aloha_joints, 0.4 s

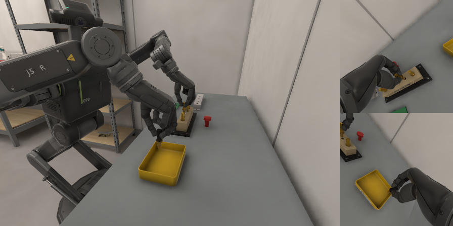R joints 113 54 -82 96 88 -72 18, 571 -234 144, 0 0 -100, 90 43 -1, 4, tips 15 36 124, 23 56 125, 6 55 125, -10 43 56, -22 42 51. L joints 134 25 -112 103 81 -71 85, 549 66 113, 0 0 -100, -100 -10 0, 3, tips 15 -37 124, 24 -53 125, 6 -57 126, -10 -43 56, -22 -42 51. Torso joints 177. Base. Camera 726 -554 351, -33 85 -40, 93 36 0
[2.339, 0.434, -1.962, 1.795, 1.414, -1.235, 1.485, 0.03, 0.015, -0.037, 0.124, 0.024, -0.053, 0.125, 0.006, -0.057, 0.126, -0.010, -0.043, 0.056, -0.022, -0.042, 0.051, 1.971, 0.945, -1.434, 1.680, 1.541, -1.264, 0.323, 0.05, 0.015, 0.036, 0.124, 0.023, 0.056, 0.125, 0.006, 0.055, 0.125, -0.010, 0.043, 0.056, -0.022, 0.042, 0.051, 0.177, 0.000, 0.000, 0.000]

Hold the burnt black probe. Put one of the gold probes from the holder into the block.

[2.338, 0.442, -1.963, 1.797, 1.411, -1.234, 1.480, 0.00, 0.016, -0.048, 0.121, 0.022, -0.049, 0.124, 0.006, -0.051, 0.123, -0.010, -0.043, 0.056, -0.021, -0.041, 0.051, 1.971, 0.936, -1.434, 1.674, 1.539, -1.265, 0.325, 0.00, 0.014, 0.045, 0.121, 0.022, 0.052, 0.124, 0.005, 0.049, 0.123, -0.010, 0.043, 0.056, -0.021, 0.041, 0.052, 0.177, 0.000, 0.000, 0.000]
